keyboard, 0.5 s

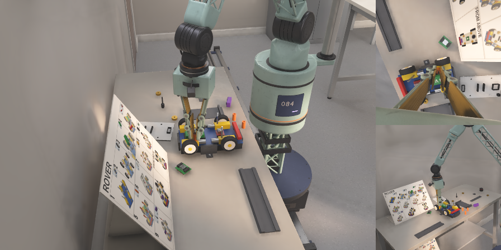R 7 705 948, 0 100 0, -96 0 28, 14. Base. Camera 798, -2 58 81, 100 3 0

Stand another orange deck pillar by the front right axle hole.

> z10
